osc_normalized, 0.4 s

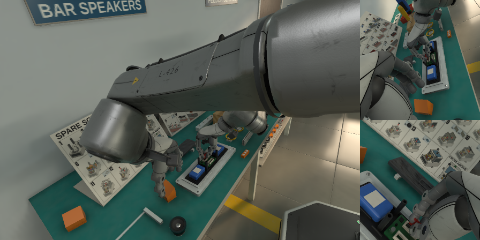R 601 194 56, 7 5 -100, 99 10 7, 0, tips 17 44 134, 26 60 135, 7 59 135, -11 47 60. L 566 486 218, 0 0 -100, -21 98 0, 66, tips 12 -10 134, 26 -92 135, 7 -92 135, -11 -44 71. Base. Camera 347 744 565, 48 -73 -49, -86 -49 -11

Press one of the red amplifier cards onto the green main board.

[-0.001, 0.002, -0.015, 0.000, 0.000, 0.000, 1.00, 0.000, 0.000, 0.000, 0.000, 0.000, 0.000, 0.000, 0.000, 0.000, 0.000, 0.000, 0.000, 0.000, 0.000, 0.000, 0.000, 0.000, 0.000, -0.28, 0.000, 0.000, 0.000, 0.000, 0.000, 0.000, 0.000, 0.000, 0.000, 0.000, 0.000, 0.000, 0.000, 0.000, 0.000]
